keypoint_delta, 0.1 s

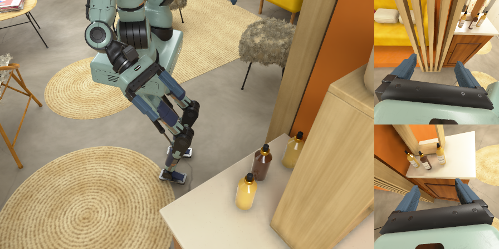R -66 477 529, 68 58 -45, -62 13 -78, 87. L 207 434 1066, 41 52 -75, -90 9 -43, 94. Camera 668, -2 72 69, 100 3 0

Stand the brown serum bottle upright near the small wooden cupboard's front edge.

R565531479495507505510493503 L500500500
